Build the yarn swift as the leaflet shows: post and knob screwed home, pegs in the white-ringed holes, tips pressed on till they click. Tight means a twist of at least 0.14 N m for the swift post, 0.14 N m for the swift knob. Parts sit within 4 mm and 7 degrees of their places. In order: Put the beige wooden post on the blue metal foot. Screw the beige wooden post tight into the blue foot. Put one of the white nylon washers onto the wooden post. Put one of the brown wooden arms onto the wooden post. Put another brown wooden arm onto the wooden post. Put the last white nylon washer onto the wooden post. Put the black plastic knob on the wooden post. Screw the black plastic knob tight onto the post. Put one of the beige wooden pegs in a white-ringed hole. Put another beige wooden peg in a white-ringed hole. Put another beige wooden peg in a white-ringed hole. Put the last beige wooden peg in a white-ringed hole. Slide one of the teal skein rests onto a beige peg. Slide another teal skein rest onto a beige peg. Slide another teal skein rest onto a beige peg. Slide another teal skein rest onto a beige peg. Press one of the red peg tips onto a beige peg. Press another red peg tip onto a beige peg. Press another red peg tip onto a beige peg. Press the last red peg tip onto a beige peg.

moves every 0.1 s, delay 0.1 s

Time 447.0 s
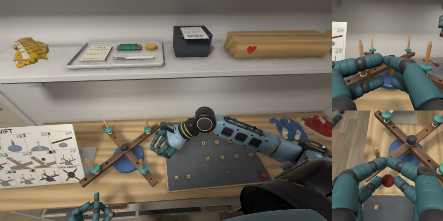C546 R488625317425566492487496599000t519492628i519505627m481517631r481484631e595595289 L437634278500481598600503501000t501500633i519487605m481487606r481513605e440601158 E476546

R473496485500492500500t500504498i500495497m500483493r500516493
R482497490500495500500i500494497r500517493
hold
Rt500504499
Ri500494497m500482492r500518492
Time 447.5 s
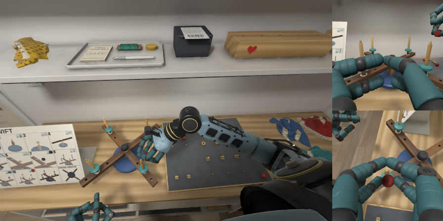C546 R476623310427566483475497597000t519492628i519505627m481517631r481485631e585601294 L437634278500481598600503501000t501500633i519487605m481487606r481513605e440601158 E476546

hold
Rm500482493r500517493
Rt500503499i500495498m500484494r500516494
R499500499t500502499i500497499m500485494r500515494
R498500498m500486495r500514495
R496500498t500502499i500498499r500513495
R494500497t500501499m500487495
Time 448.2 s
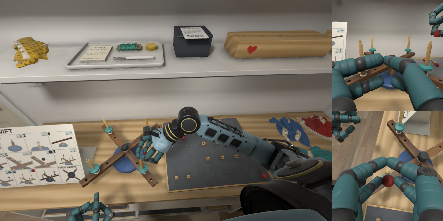C546 R476623310427566483474497597000t519492628i519505627m481517631r481484631e584601294 L437634278500481598600503501000t501500633i519487605m481487606r481513605e440601158 E476546

R491501497i500498499
R490502496
R490503496t500503499i500497498m500485494r500514494
R491504496t500504499i500495498m500484494r500516494
R493505496i500495497m500483493r500517493
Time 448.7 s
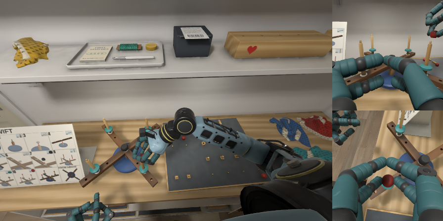C546 R473624309427566483474497597000t519492628i519505627m481517631r481484631e582603294 L437634278500481598600503501000t501500633i519487605m481487606r481513605e440601158 E476546

R495505497r500516493
Rt500503499i500496498m500484494r500515494
Rt500502499i500497499m500485494r500514494
Rt500501499i500498499m500486495r500513495
Rm500487495
Ri500498499r500512495
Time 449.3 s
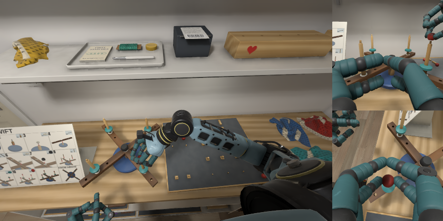C546 R471626308427566483474497597000t519492628i519505627m481517631r481484631e580604294 L437634278500481598600503501000t501500633i519487605m481487606r481513605e440601158 E476546

Rt500502499i500497498m500485494r500514494
Rt500503499i500495498m500484494r500515494
R500500500t500504499r500516494
Ri500495498
R500501500
R500502500t500502499i500496498m500485494r500515494
R500504500t500494502i500508504m500497500r500502500
R500505499t500494503m500496501
R500505499r500503501
R500504499m500494500r500504500
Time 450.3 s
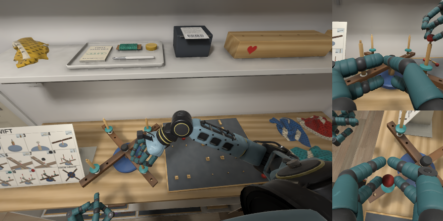C546 R471627308427566483474497597004t519489630i519509629m481518632r481483631e580604294 L437634278500481598600503501000t501500633i519487605m481487606r481513605e440601158 E476546

R500504499i500502501m500493499r500506500
R500504499m500493498r500506499
R500505499m500493497r500507498
R500505500m500492497r500508497
Rm500492497
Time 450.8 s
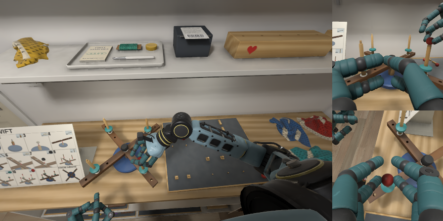C546 R471629308427566483474497597010t519487631i519513631m481516633r481483633e580605293 L437634278500481598600503501000t501500633i519487605m481487606r481513605e440601158 E476546

Rm500491497r500509497
R501501499r500509497
Rm500490496r500510496
hold
Rm500489496r500511496
Rm500489496r500512496
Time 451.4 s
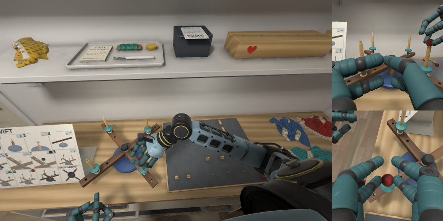C546 R471630308427566483474497597010t519487631i519513631m481516632r481483632e580605293 L437634278500481598600503501000t501500633i519487605m481487606r481513605e440601158 E476546

Rm500489495r500512495
R500502500m500488495
R500503500r500513495
R500504500m500487495r500513495
R500505499r500514495
R500505499m500486495
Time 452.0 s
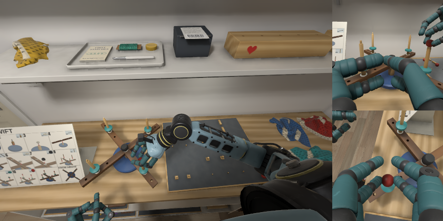C546 R471630308427566483474497597010t519487631i519513631m481516632r481484632e580605293 L437634278500481598600503501000t501500633i519487605m481487606r481513605e440601158 E476546

R500505499m500486494r500515494
R500505500m500485494
R500505500r500516494
R500506500
R500506499m500484494r500517493
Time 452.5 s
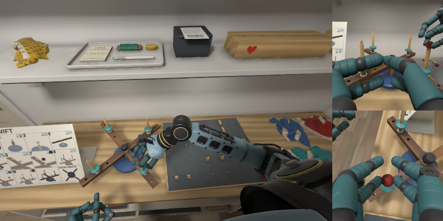C546 R471632308427566483474497597010t519487631i519513631m481516631r481484632e580605292 L437634278500481598600503501000t501500633i519487605m481487606r481513605e440601158 E476546

hold
Rm500483494
Rr500518493
R499503500
Rm500482493r500519492
hold
R499502500m500481493r500520492
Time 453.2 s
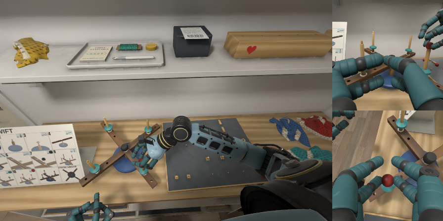C546 R471633308427566483474497597010t519487631i519513631m481516631r481484631e580605292 L437634278500481598600503501000t501500633i519487605m481487606r481513605e440601158 E476546

R499500500
R499498500m500480493
R500495500r500521492
R500493500m500480492r500521491
R500492499m500479492r500522491
R499491499m500479491
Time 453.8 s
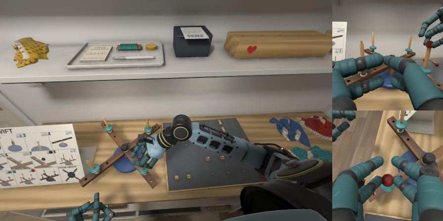C546 R471631308427566483474497597010t519487631i519513631m481516632r481484632e580605293 L437634278500481598600503501000t501500633i519487605m481487606r481513605e440601158 E476546

R500491499
R500492499m500478490r500523490
R500494499
R500496499
Rm500477490r500524490
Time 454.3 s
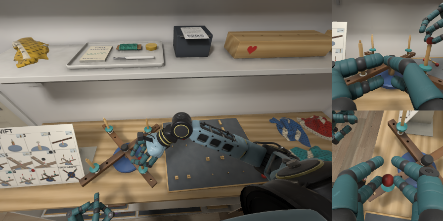C546 R471628308427566483474497597010t519487631i519513631m481516632r481484632e580604293 L437634278500481598600503501000t501500633i519487605m481487606r481513605e440601158 E476546

Rm500477489r500524489
hold
Rm500476489
Rm500476488r500525488
hold
R500501500m500475488
R500503500m500475487r500526487
R500504499
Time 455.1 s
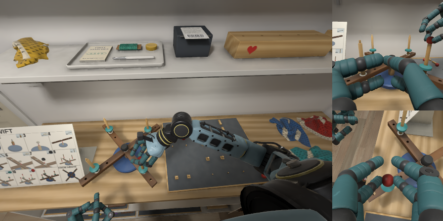C546 R471628308427566483474497597010t519487631i519513631m481516632r481484632e580604294 L437634278500481598600503501000t501500633i519487605m481487606r481513605e440601158 E476546

Rm500474487
hold
Rm500474486r500527486
hold
Rm500473486
Rr500528485
Rt500489500i500511500m500483489r500518489
Rt500485500i500515500m500489490r500512490
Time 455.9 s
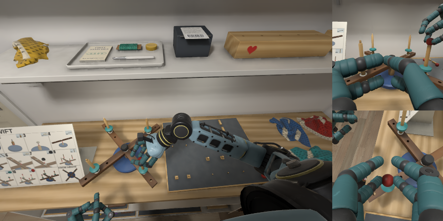C546 R471629308427566483474497597010t519487631i519513631m481515632r481484632e580605293 L437634278500481598600503501000t501500633i519487605m481487606r481513605e440601158 E476546

Rm500491491r500510491
Rm500492493r500507493
Rm500494495r500505495
Rm500496497r500503497
Rm500498499r500502499
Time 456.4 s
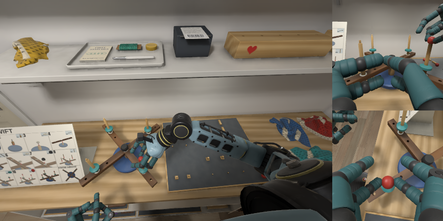C546 R471629308427566483474497597039t519472631i519528631m481517627r481484627e580605293 L437634278500481598600503501000t501500633i519487605m481487606r481513605e440601158 E476546

Rm500500501r500500501
Rm500502502r500498502
Rm500504503r500496503
Rm500505503r500495503
Rm500507503r500492503
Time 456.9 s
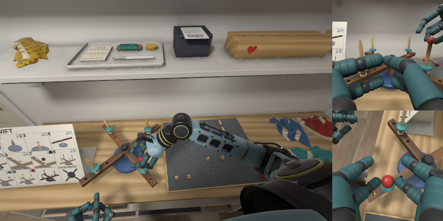C546 R471629308427566483474497597040t519472631i519528631m481520628r481480629e580605293 L437634278500481598600503501000t501500633i519487605m481487606r481513605e440601158 E476546

Rm500507502r500493502
Rr500494501
hold
R502499500
R507498501m500501500
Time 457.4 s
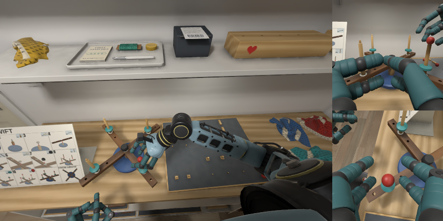C546 R471629308427566483474497597040t519472631i519528631m481527631r481473631e580605293 L437634278500481598600503501000t501500633i519487605m481487606r481513605e440601158 E476546

R515497503
R525496505
R532496508500502501500
R536498513500507500500
R535501517500512500500
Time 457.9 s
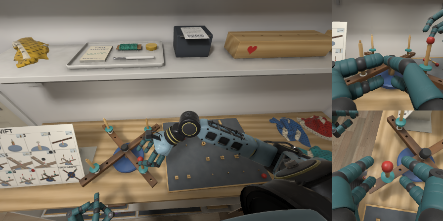C546 R478628310426566484476497597040t519472631i519528631m481528631r481472631e586601292 L437634278500481598600503501000t501500633i519487605m481487606r481513605e440601158 E476546

R532505521500516500500
R529509524500518500500
R527513527500520500500
R525516529500520500500
R523518531500521500500
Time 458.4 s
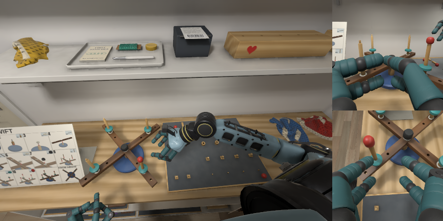C546 R490631319424565500497497600040t519472631i519528631m481528631r481472631e598593287 L437634278500481598600503501000t501500633i519487605m481487606r481513605e440601158 E476546

R522519532501521500500
R521520533501521500500
R521520533501520499500
R520520532500521499500
R520520530500521500500
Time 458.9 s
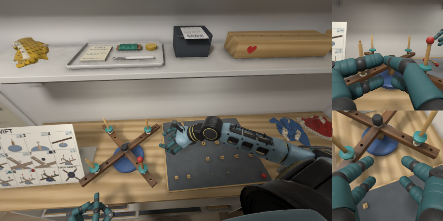C546 R499638332427565520524497597040t519472631i519528631m481528631r481472631e602591282 L437634278500481598600503501000t501500633i519487605m481487606r481513605e440601158 E476546

R520519528500521500500
R520518527501521500500
R521517527501521499500
R521516527500521499500
R522515528500521500500
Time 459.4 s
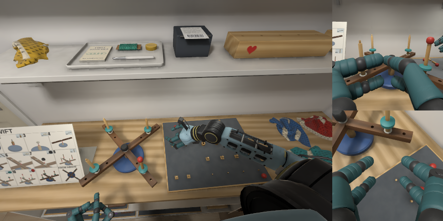C546 R507645344435565539549497587040t519472631i519528631m481528631r481472631e601596277 L437634278500481598600503501000t501500633i519487605m481487606r481513605e440601158 E476546

R522515528500521500500
R522514528501521500500
R521515527500521499500
R519515525500522499500
R517516524500522499500
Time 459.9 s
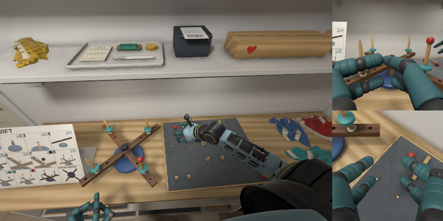C546 R516651355448565555571498571040t519472631i519528631m481528631r481472631e596603271 L437634278500481598600503501000t501500633i519487605m481487606r481513605e440601158 E476546

R516517522500522500500
R514518520501521500500
R512520516501521500500
R509523512501521499500
R505527507500520499500
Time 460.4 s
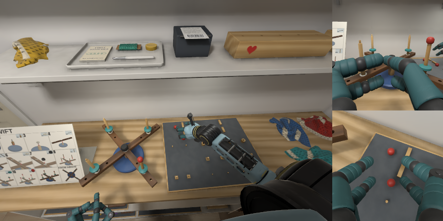C546 R522658363465565567587498548040t519472631i519528631m481528631r481472631e586612266 L437634278500481598600503501000t501500633i519487605m481487606r481513605e440601158 E476546

R502532504500518499500e463519486
R500537501500515500500
R498537500500511500500
R498532499500508500500
R498522499
